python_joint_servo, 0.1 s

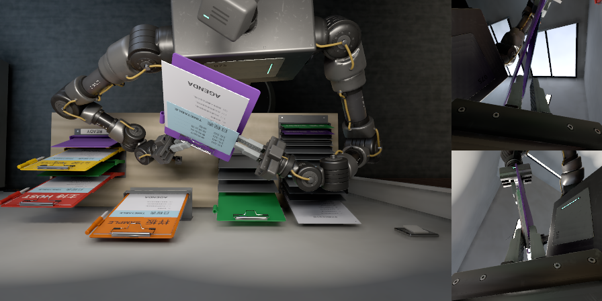R joints 20 61 -61 124 22 59 20, 325 -183 1191, -8 78 62, -73 38 -57, 12. L joints 55 24 -38 122 -48 33 52, 343 -22 1302, -50 -87 7, 78 -42 46, 14. Torso joints 831. Base. Camera 391 -56 2106, -4 -1 -100, 6 100 -1
right.servo_j([0.343, 1.066, -1.063, 2.164, 0.379, 1.025, 0.353])
right.gripper.move(0.012)
left.servo_j([0.962, 0.411, -0.659, 2.122, -0.842, 0.570, 0.916])
left.gripper.move(0.014)
torso.move(0.831)
base.move(0.000, 0.000, 0.000)

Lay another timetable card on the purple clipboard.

right.servo_j([0.340, 1.062, -1.062, 2.165, 0.385, 1.024, 0.358])
right.gripper.move(0.000)
left.servo_j([0.982, 0.414, -0.616, 2.182, -0.824, 0.552, 1.013])
